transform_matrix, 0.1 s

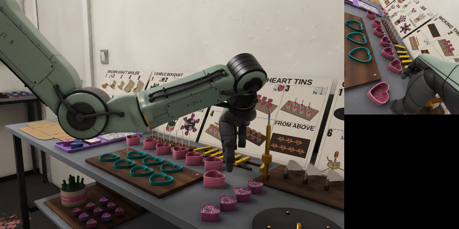R 604 -300 66, 0 0 -100, 77 64 0, 44, tips 20 13 149, 20 99 150, 8 53 90, -13 48 80. Base. Camera -26 -736 329, 68 71 -19, 72 -70 0
matrix: -0.643 0.766 -0.001 0.604 0.766 0.643 -0.003 -0.300 -0.002 -0.003 -1.000 0.066; gripper: 0.044; thumb: 0.020 0.013 0.149; index: 0.020 0.099 0.150; middle: 0.008 0.053 0.090; ring: -0.013 0.048 0.080
base: 0.000 0.000 0.000

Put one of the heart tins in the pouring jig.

matrix: -0.556 0.831 -0.002 0.581 0.831 0.556 -0.002 -0.290 -0.001 -0.003 -1.000 0.063; thumb: 0.020 0.012 0.149; index: 0.020 0.100 0.150; middle: 0.008 0.053 0.089; ring: -0.014 0.048 0.080
